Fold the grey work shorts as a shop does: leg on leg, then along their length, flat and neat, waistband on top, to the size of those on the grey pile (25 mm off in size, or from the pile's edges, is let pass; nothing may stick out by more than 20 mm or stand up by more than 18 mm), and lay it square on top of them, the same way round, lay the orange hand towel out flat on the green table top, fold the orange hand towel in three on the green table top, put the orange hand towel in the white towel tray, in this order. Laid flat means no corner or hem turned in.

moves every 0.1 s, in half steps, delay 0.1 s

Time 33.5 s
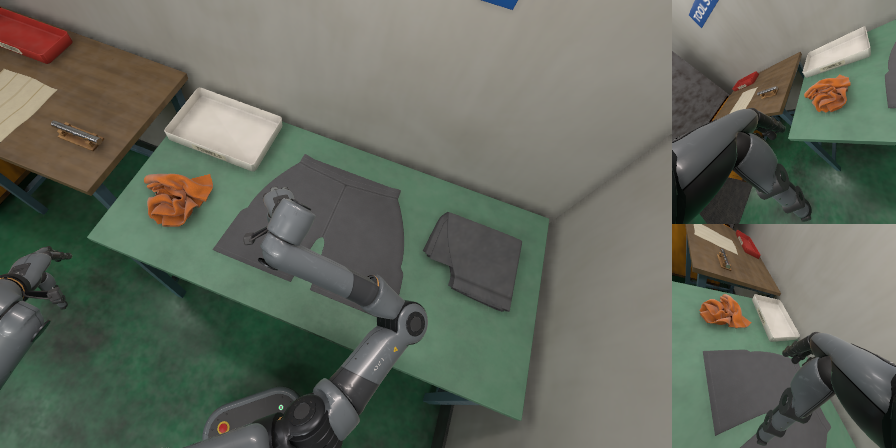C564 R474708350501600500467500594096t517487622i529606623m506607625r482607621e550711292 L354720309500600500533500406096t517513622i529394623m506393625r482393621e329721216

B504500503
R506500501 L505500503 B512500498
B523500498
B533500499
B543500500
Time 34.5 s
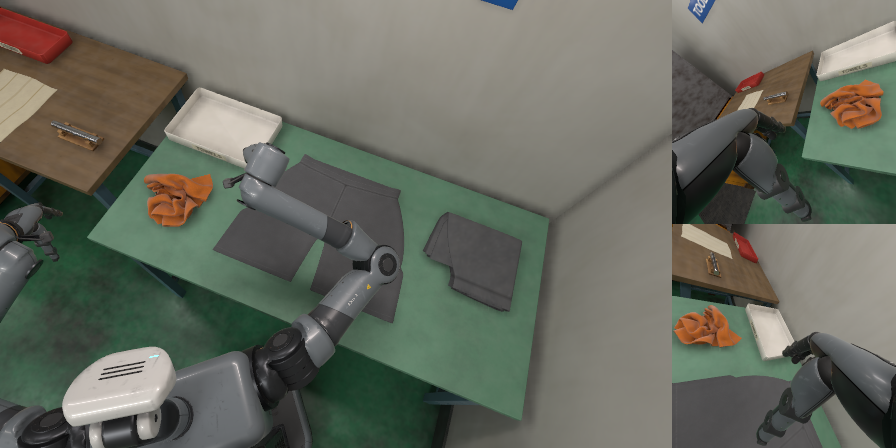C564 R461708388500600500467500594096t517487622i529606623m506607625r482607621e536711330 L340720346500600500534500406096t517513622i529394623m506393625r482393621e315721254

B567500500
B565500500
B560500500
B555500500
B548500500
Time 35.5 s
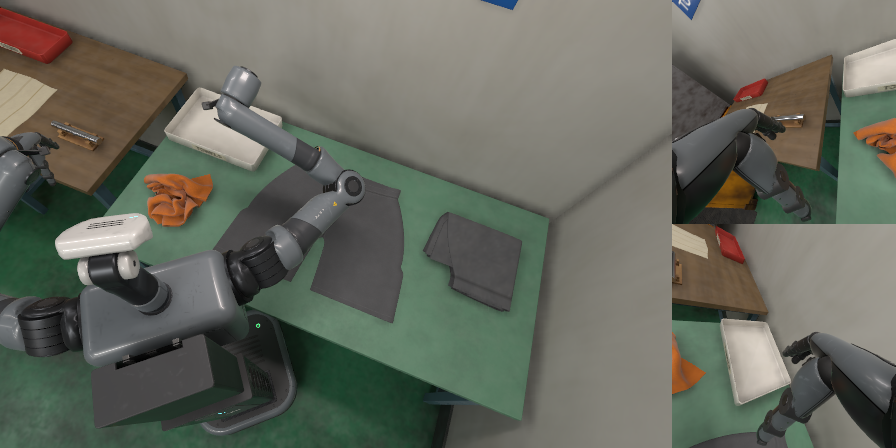C564 R444709433500600499467501594096t517487622i529606623m506607625r482607621e520711375 L323720392500600500534500406096t517513622i529394623m506393625r482393621e299721298

B500500491
R501500498 B500500483
B500500476
L502500504 B500500470
B500500465
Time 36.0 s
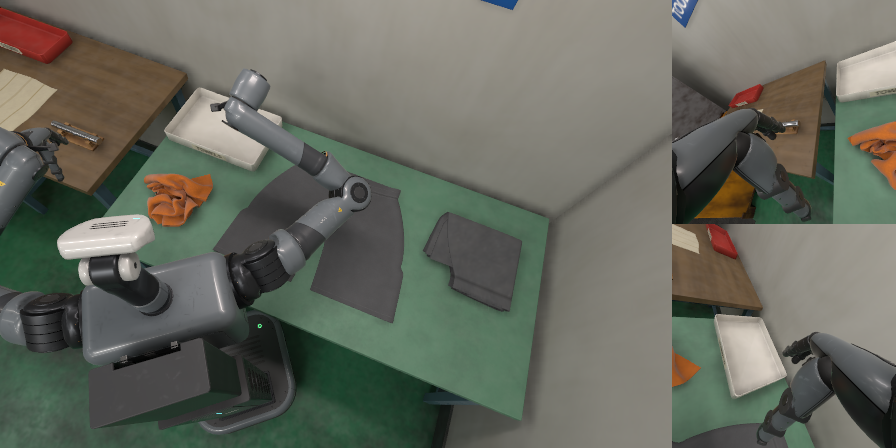C564 R456709431500600500474501597096t517487622i529606623m506607625r482607621e526711369 L332720399500600500526500403096t517513622i529394623m506393625r482393621e300721307

R504498498 B500500459
B500500454
L502500501 B500500449
B500500444
B500500439
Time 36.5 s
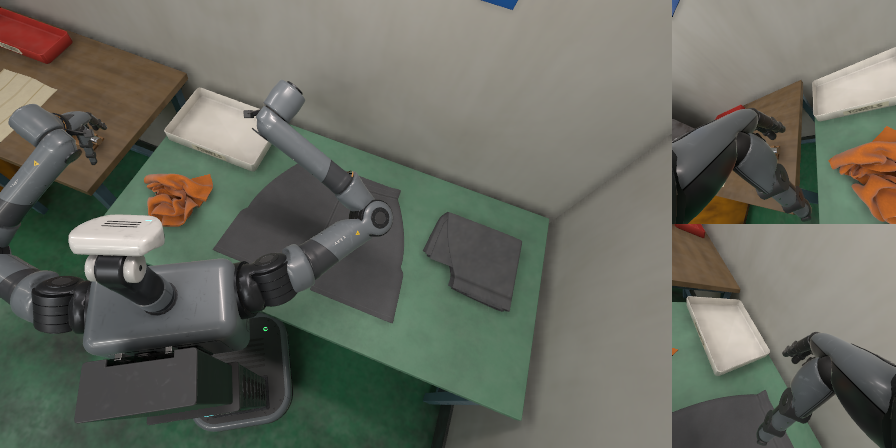C564 R484709423500600500493500600096t517487622i529606623m506607625r482607621e540711350 L356720415500600500508500400096t517513622i529394623m506393625r482393621e307721329

R501500498 B500500433
B500500429
B500500426
R501500498 L502500501 B500500423
B500500421
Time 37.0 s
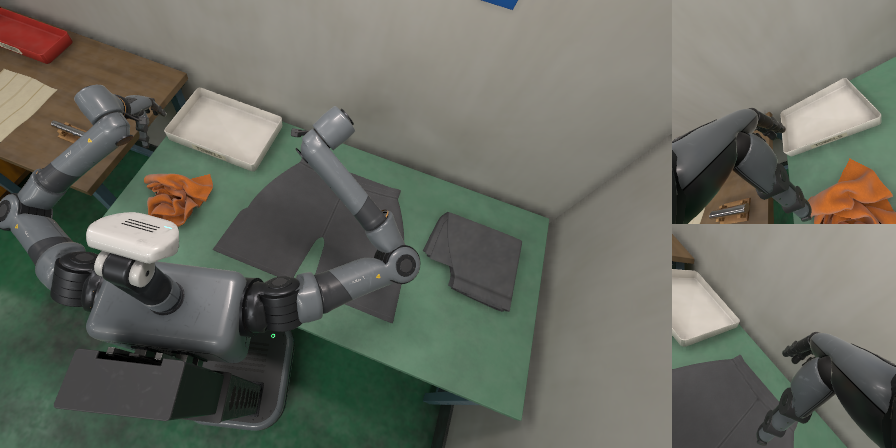C564 R516709405500600499517500599096t517487622i529606623m506607625r482607621e554711317 L391720428500600500483500401096t517513622i529394623m506393625r482393621e324721359

B500500418
L501498498 B500500416
B500500414
R501500498 B500500414
B500500413
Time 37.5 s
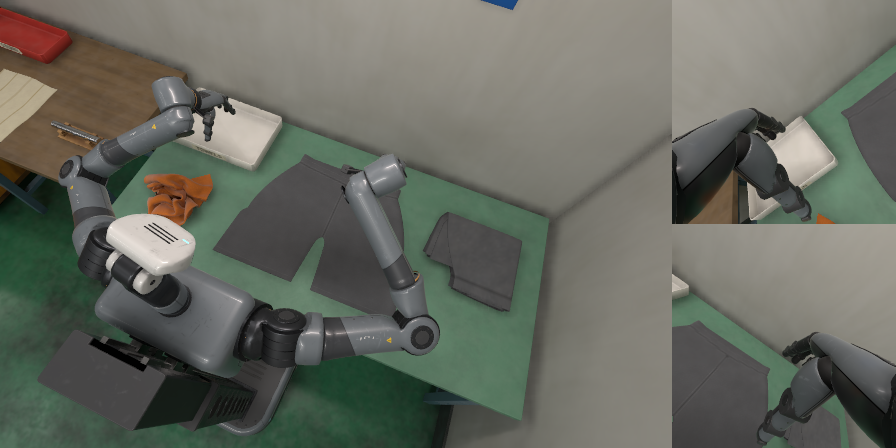C564 R553709367500600499549500587096t517487622i529606623m506607625r482607621e559711276 L443720432500600500451500413096t517513622i529394623m506393625r482393621e353721387

B500500413
B500500414
B500500415
B500500417
B500500419
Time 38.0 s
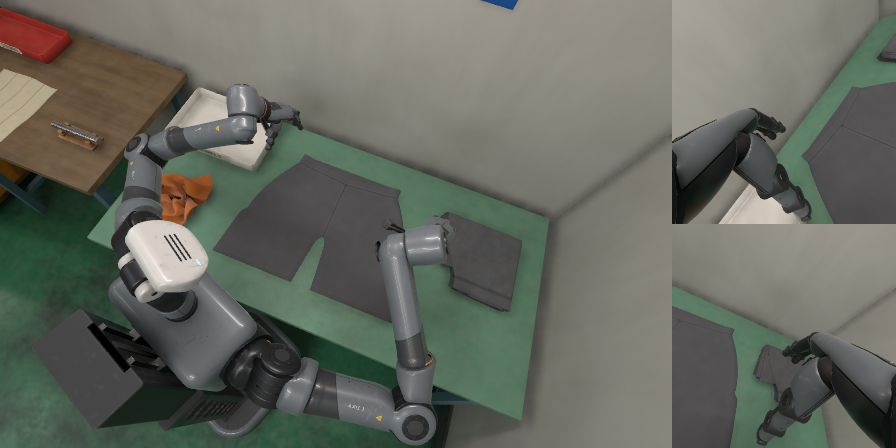C564 R572709328500600500572500569096t517487622i529606623m506607625r482607621e550711235 L485720421500600500428500431096t517513622i529394623m506393625r482393621e390721405

B500500422
B500500425
B500500428
B500500432
L497500501 B500500437
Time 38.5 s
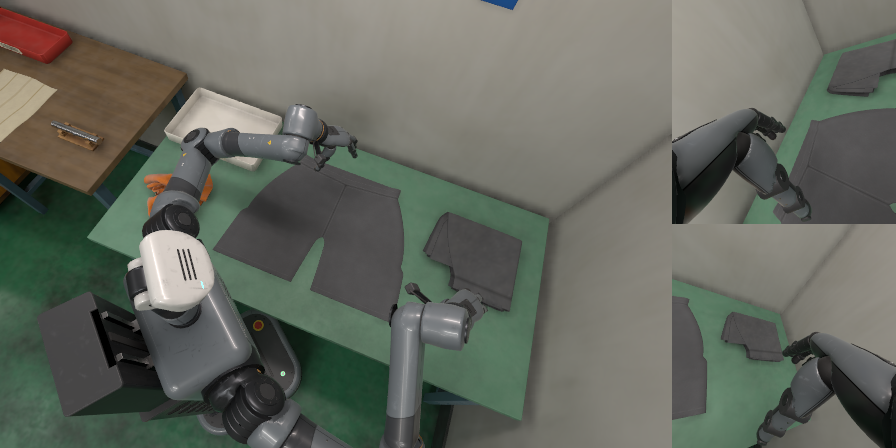C564 R579709283500600500589500545096t517487622i529606623m506607625r482607621e533711203 L524720398500600500411500455096t517513622i529394623m506393625r482393621e426721411

R499498502 B500500442
B500500447
B500500453
B500500458
B500500464
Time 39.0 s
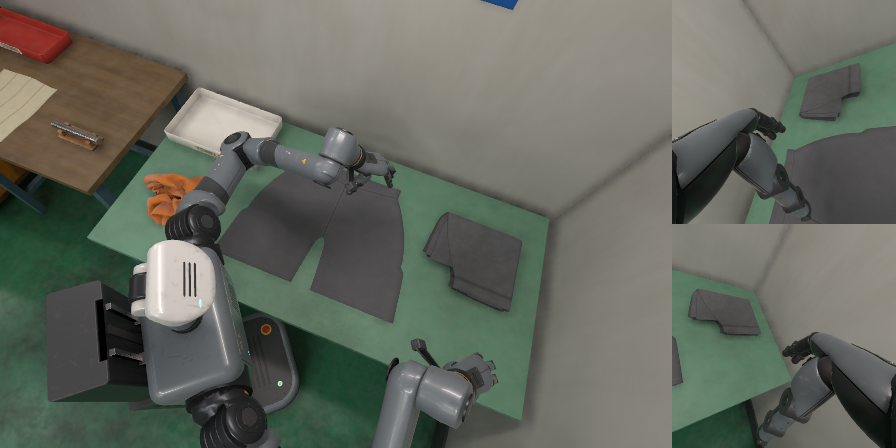C564 R577709255500600500596500528096t517487622i529606623m506607625r482607621e516711185 L543720378500600500404500472096t517513622i529394623m506393625r482393621e450721409

R499500502 L499500502 B500500470
B500500476
B500500482
R501498503 L498500503 B500500489
R501500503
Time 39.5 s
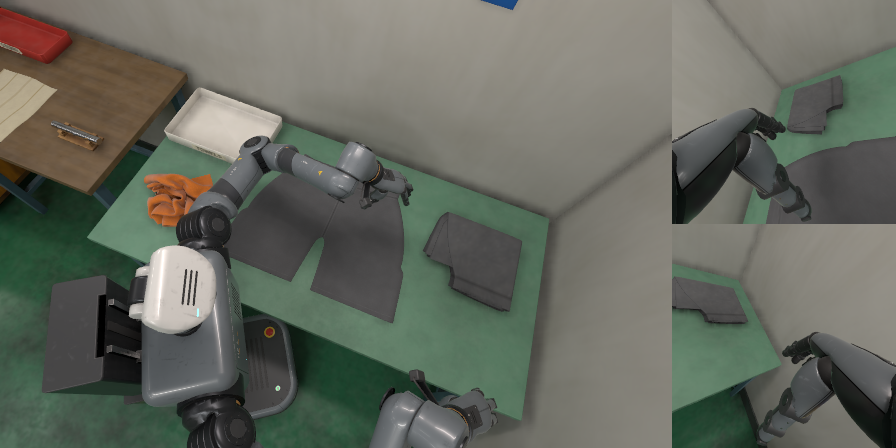C564 R575709245500600500598500521096t517487622i529606623m506607625r482607621e508711178 L550720370500600500402500479096t517513622i529394623m506393625r482393621e460721407

hold
hold
hold
hold
R498504511500498500500t500502501i500498501m500498500r500498500 L505504507500498500500t500498501i500502501m500502500r500502500
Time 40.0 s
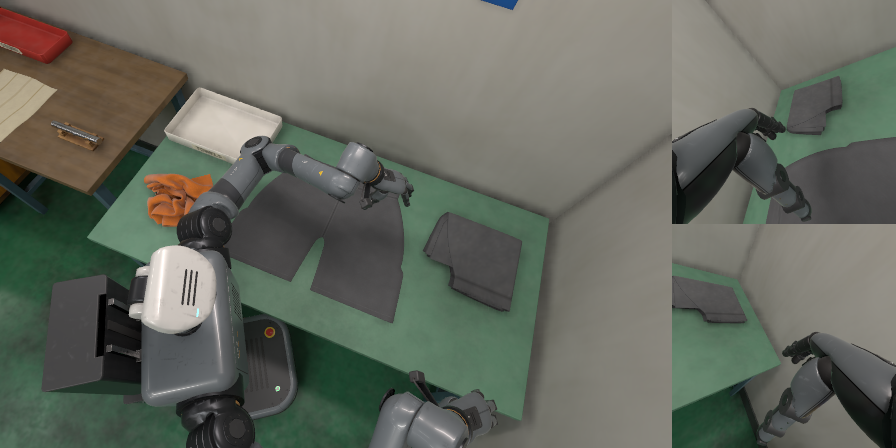C564 R575709246500600500598500521096t517487622i529606624m506607625r482607621e508711178 L550720371500600500402500479096t517513622i529394624m506393625r482393621e460721407

R496508523500494500500t500507502i499493501m500492500r501492500 L509508517500494500500t500493502i499507501m500508500r501508500
R495510532500492500500t500511501i499489501m500488500r501488500 L510510522500492500500t500489501i499511501m500512500r501512500
R494512534500492500500t500511501i499488500m500488500r501489500 L512510523500492500500t500489501i499512500m500512500r501512500
R492514537500492500500t500512500i499489500m500488500r501489500 L514512527500490500500t500488500i499511500m500512500r501512500
R492518542500490500500t500511500i499488500m500488500r501488500 L516516528500488500500t500489500i499512500m500512500r501512500
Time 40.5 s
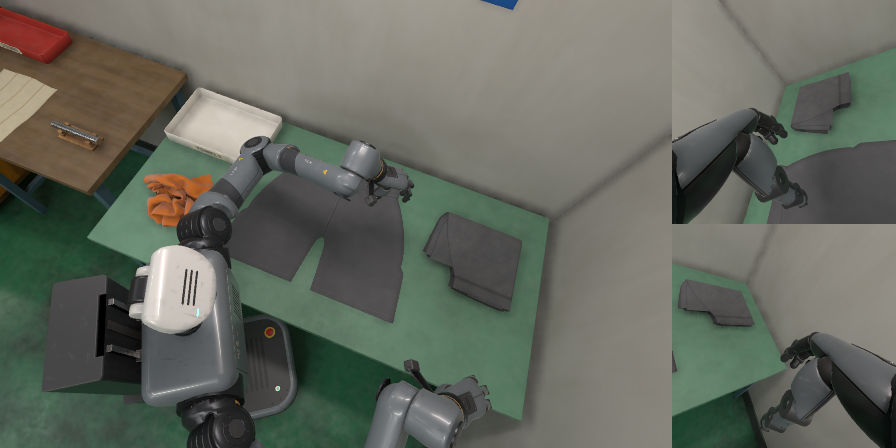C564 R574712254500600499596501528073t517501624i528590625m506592625r483592621e511712181 L553722376500600500404500472073t517499624i528410625m506408625r483409621e460721407

R491520548500488500500t500511500i499488500m500488500r501488500 L517520531500486500500t500489500i499512500m500512500r501512500
R491524551500486500500t500501500i500499500m500499500r501494500 L521522535500486500500t500499500i500501500m500501500r500506500
R490528557500484500500t500508500i500497500m500498500r500495500 L523524539500484500500t500492500i500503500m500502500r500505500
R490534561501482498500t500501500i500497500m500497500r500498500 L523528544501482498500t500499500i500503500m500503500r500502500
R488538565503482499500t500503500m500495500r500497500 L524534546501480498500t500497500m500505500r500502500
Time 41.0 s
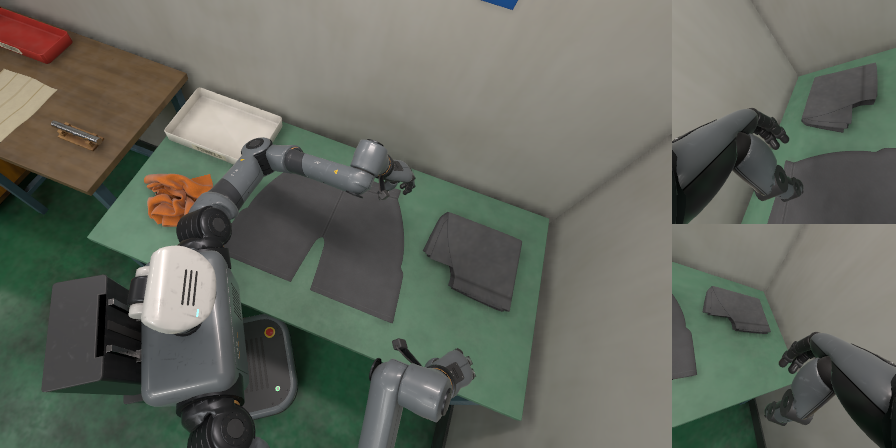C564 R571720270500600500591500542052t517512624i527580625m506581625r484580621e516716187 L559730387500600500410500457051t517488624i527420625m506419625r485421621e461722406

R487544569502480501500t500501500i500499500m500499500 L526538547500478500500t500499500i500501500m500501500
R486548571500478500500t500513498i500494499m500497499 L526540547500476500500t500487498i500506499m500503499
R488554572500476500500t500501500i500499500m500498500 L524546551503474499500t500499500i500501500m500502500
R487558569500474500500t500503500i500497500m500497500 L523550548503474499500t500497500i500503500m500503500
R488562567501474498500t500496500i500502500m500500501 L524552546501474498500t500504500i500498500m500500501
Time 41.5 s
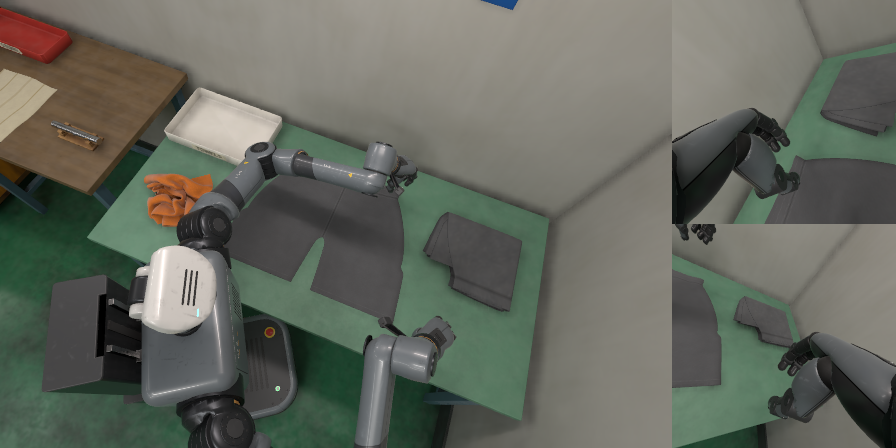C564 R568734289500600499579501561043t517517624i526576625m506577624r485578621e521723196 L566742400500600500422500437043t517483624i526424625m506423624r485421621e463725404

R489566563503476499500 L522554541500474500500
R490566557502476501500t500498500i500502500m500501500 L520556537500474500500i500498500m500499500
R490566552500476500500 L519556534501474498500
R491566548501476498500 L516554532501474498500
R490564541503478499500 L513554526502476501500
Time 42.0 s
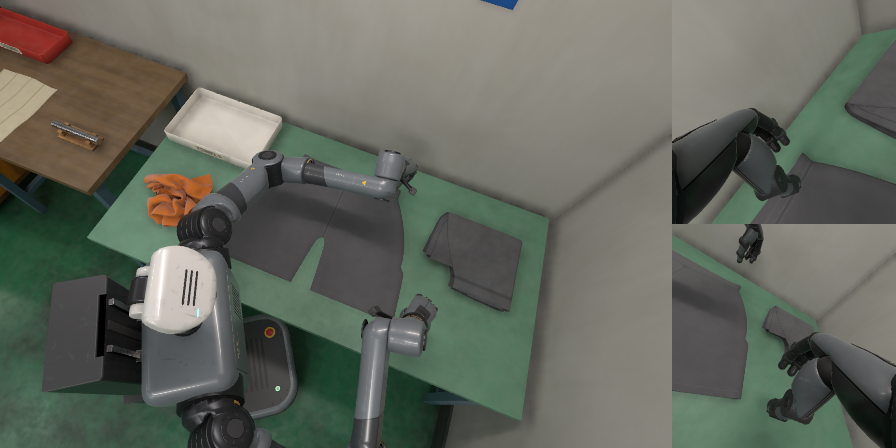C564 R566752304500600499563500577047t517515623i526578625m506578625r485578621e522731203 L571757410500600500440499420046t517485623i526422625m506422625r485421621e467730400

R492562534503478499500 L510550522502478501500
R495558529501480498500 L509548517501482498500
R496556523500482500500 L507548516501484498500e508510491
R495552520500484500500 L505546515500486500500
R497548517500484500500 L505540512500488500500
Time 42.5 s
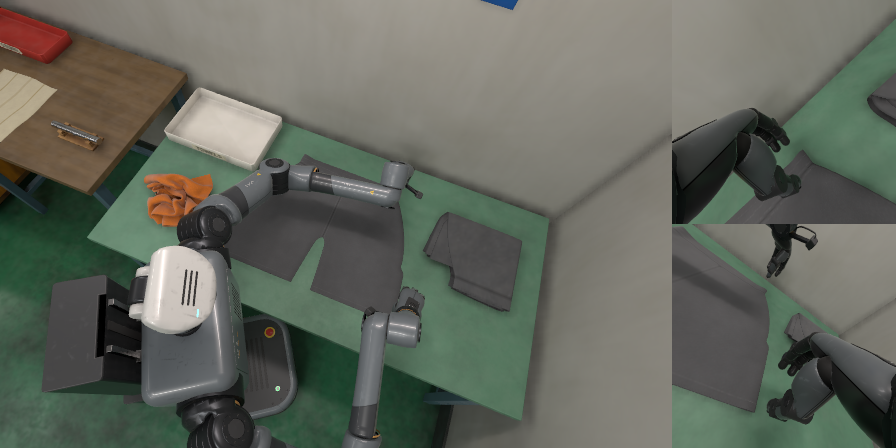C564 R564768311500600499549500587047t517515623i526578625m506578625r485578621e521737207 L574770414500600500453500412046t517485623i526422625m506422625r485421621e471734397

R496544514502486501500 L505538507501490498500
R498540511502488501500 L503534506501490498500
R498536508501490498500 L501530505500492500500
R499532506501492498500 L500526504500492500500
R497528505500492500500 L501522503500494500500
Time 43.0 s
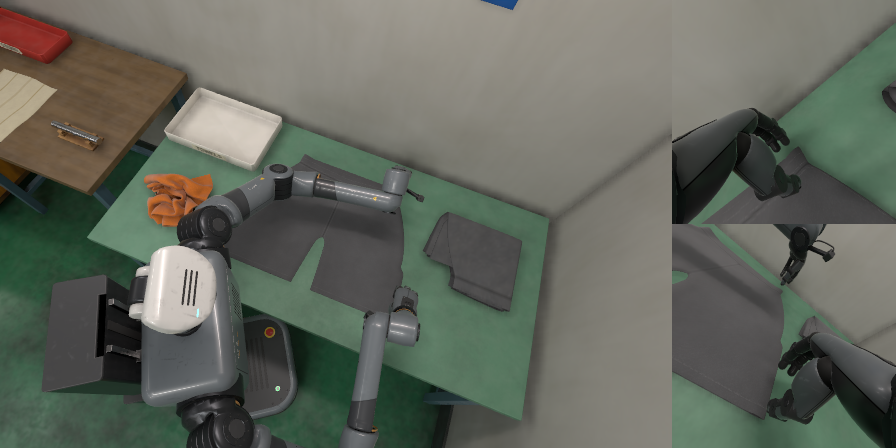C564 R564777313500600500540500592047t517515623i526578625m506578625r485578621e520740209 L575778416500600500460500408046t517485623i526422625m506422625r485421621e473737394

R498524503500494500500 L501518503500494500500
R499514502500496500500 L502510501
L500504500
hold
R500498500
hold
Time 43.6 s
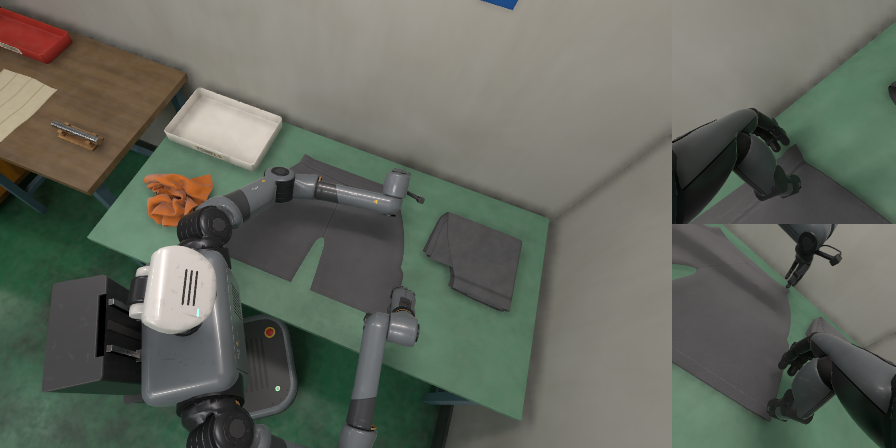C564 R564780314500600500537500593047t517515623i526578625m506578625r485578621e519741210 L575780416500600500463500407046t517485623i526422625m506422625r485421621e474737393

hold
R500502500 L500502500
R500506500 L498506499503500499500
R499510502503500499500 L499510497
R499510502 L499510497
R498510499 L499508497
R498510499 L499510497503500499500
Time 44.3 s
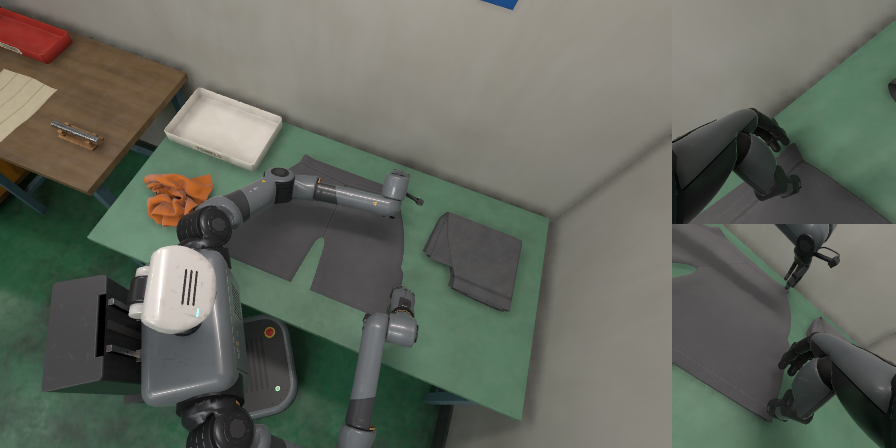C564 R564782314500600501537499593047t517515623i526578625m506578625r485578621e519742209 L575782416500600501463501407046t517485623i526422625m506422625r485421621e473738393

R498510499501500498500 L500510500
R500510500 L500510500
R500510500 L500510500
R500510500502500501500 L498510499501500498500
R500512500 L498510499
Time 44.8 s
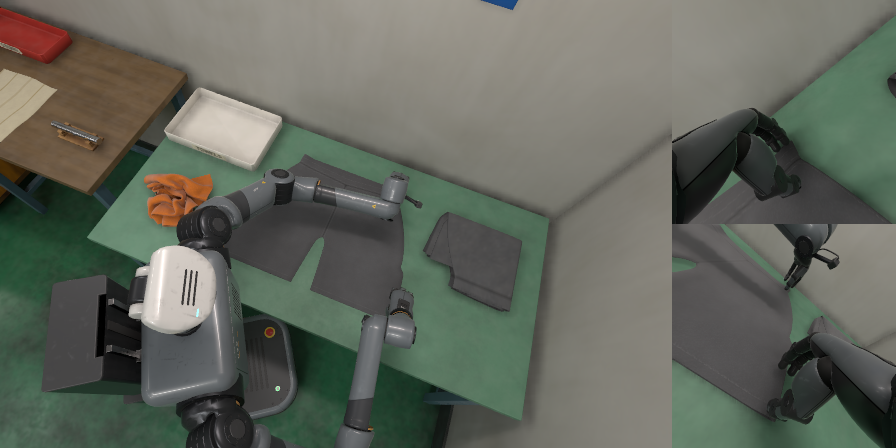C564 R563785314501600502537498593047t517515623i526578625m506578625r485578621e518744209 L575785416501600502463502407046t517485623i526422625m506422625r485421621e473740392

R500510500 L499510502
R497510501 L500510500
R498510499 L500510500
R500510500 L500510500
R500510500 L500510500
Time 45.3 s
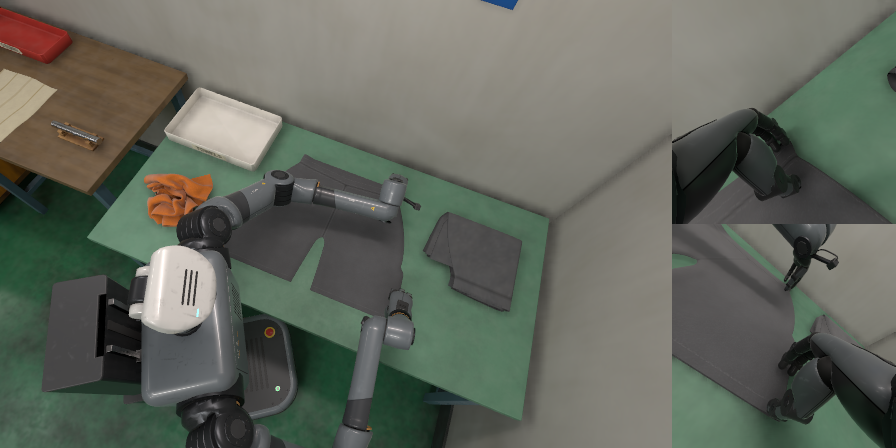C564 R563788314501600502537498593047t517515623i526578625m506578625r485578621e517745209 L575788416501600503463503407046t517485623i526422625m506422625r485421621e473741392

R500510500 L500510500
R500510500 L500510500
R500510500 L500510500
R500498500 L500500500t500499501
hold
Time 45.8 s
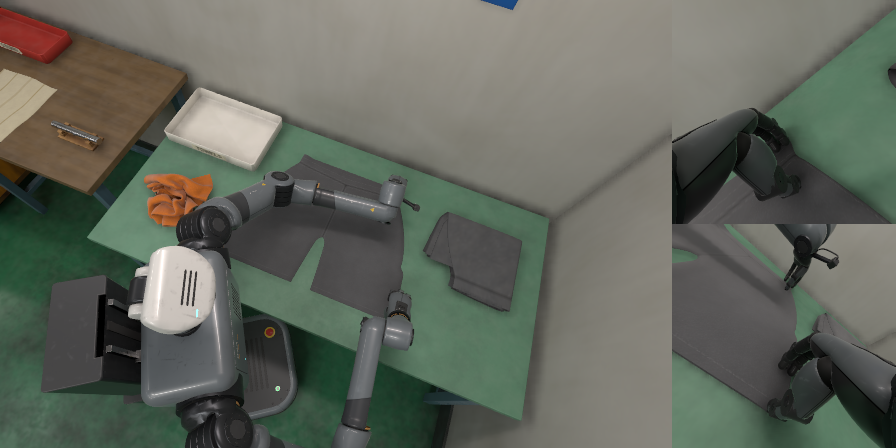C564 R563790314501600502537497593046t517515623i526578625m506578625r485578621e517745210 L575789416502600502463503407046t517485623i526422625m506422625r485421621e473741391

hold
hold
hold
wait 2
R501502498 L501504498
R501506498 Lt500500499
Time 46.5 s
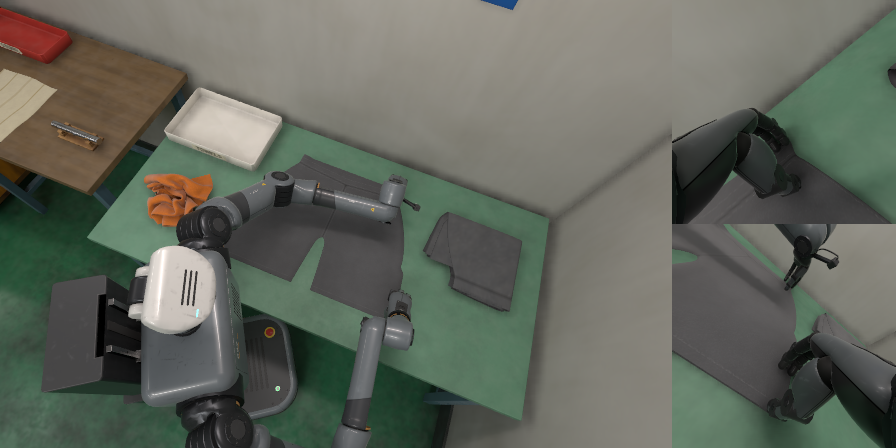C564 R563790314501600502537498593046t517515623i526578625m506578625r485578621e517745209 L575789416501600502463503407046t517484624i526422625m506422625r485421621e473741391

R502508501500502500500 L500506500
R502508501 L500506500
R500510500500500500500 L500506500
Lm500501500
R500508500 L500508500
Rt499501500 Lt500500501
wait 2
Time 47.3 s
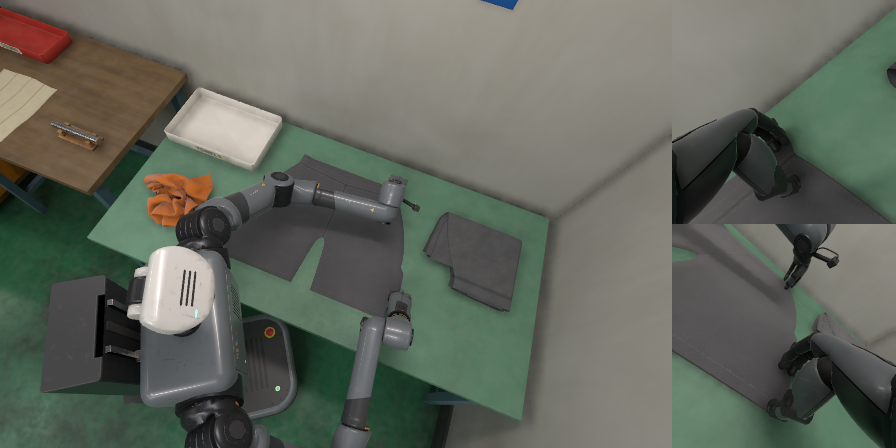C564 R563790314501600502538498593047t517515623i526578625m506578625r485578621e517746210 L575789416502600502463503407045t517484624i526422625m506422625r485421621e473741391

L502508501499500502500
R502508501496500502500t500501501 L502508501498500503500t500501500
R502508501494500503500 L501508503495500504500
R502508501494500503500 L501508503494500503500
L500508500495500501500t500501500
